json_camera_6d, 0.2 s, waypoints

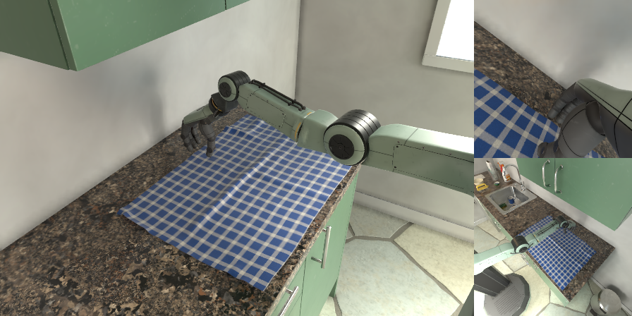R -114 -29 1173, 2 82 58, -83 -31 47, 49, tips 20 22 149, 27 90 150, 5 91 150, -16 92 146. Camera 681, -3 -82 -57
{"arm": {"position": [-0.114, -0.029, 1.173], "rotation": [-0.559, 0.489, -0.669, -0.829, -0.309, 0.467], "gripper": 0.049, "thumb": [0.020, 0.022, 0.149], "index": [0.027, 0.090, 0.150], "middle": [0.005, 0.091, 0.150], "ring": [-0.016, 0.092, 0.146]}}

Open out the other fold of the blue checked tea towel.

{"arm": {"position": [-0.114, -0.029, 1.174], "rotation": [-0.560, 0.489, -0.669, -0.828, -0.312, 0.466], "gripper": 0.050, "thumb": [0.020, 0.021, 0.149], "index": [0.027, 0.090, 0.150], "middle": [0.005, 0.091, 0.150], "ring": [-0.016, 0.091, 0.146]}}
